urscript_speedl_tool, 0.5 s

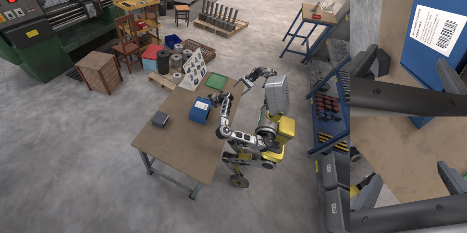R 574 870 970, -51 85 -10, -58 -26 77, 92. L 274 917 852, -68 66 31, 60 75 -28, 98. Base. Camera 1081, 1 79 61, 100 -2 0

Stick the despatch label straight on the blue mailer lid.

speedl(in_tool([0.000, 0.000, 0.001, 0.00, 0.00, 0.00]), a=5) # right
rq_move(1) # right
speedl(in_tool([-0.125, 0.033, -0.170, -0.01, 0.00, 0.00]), a=5) # left
rq_move(0) # left
set_base([0.000, 0.000, 0.000])
